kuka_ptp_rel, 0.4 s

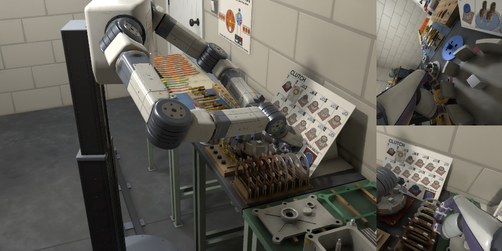R joints 48 59 -65 94 84 -39 12, 561 -235 1037, -13 36 -92, 94 34 0, 10, tips 15 35 124, 24 59 126, 6 59 125, -10 40 66, -21 39 59. L joints 56 -3 -93 54 71 -110 166, 424 19 898, -29 -9 -95, 33 -94 -1, 23, tips 15 -20 124, 15 -72 125, 7 -45 66, -10 -41 59, -21 -41 53. Torso joints 899. Base. Camera 291 -1412 1746, -2 89 -46, 100 1 -2

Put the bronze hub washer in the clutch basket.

R: GRIP(9.4)
L: PTP_REL {A1 4.18, A2 3.37, A3 -0.17, A4 10.48, A5 3.33, A6 -3.20, A7 3.59}
L: GRIP(8.4)
